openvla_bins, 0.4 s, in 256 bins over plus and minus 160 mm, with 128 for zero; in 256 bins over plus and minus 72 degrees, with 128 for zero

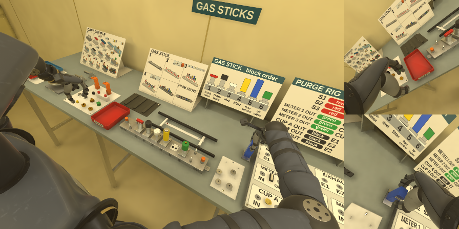R 379 142 772, -8 75 66, 50 -54 67, 41, tips 15 19 124, 24 74 125, 6 75 125, -10 40 66, -21 39 60. L -436 -79 772, -8 75 66, -51 54 -67, 43, tips 15 -18 125, 23 -76 126, 6 -75 125, -10 -40 66, -21 -39 59. Base. Camera 1520, 8 -75 -66

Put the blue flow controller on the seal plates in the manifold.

128 128 128 128 128 128 31 128 138 128 128 118 128 128 118 128 128 128 128 128 128 128 128 128 128 128 128 128 113 128 128 128 128 128 128 128 128 128 128 128 128 128 128 128 128 128 128
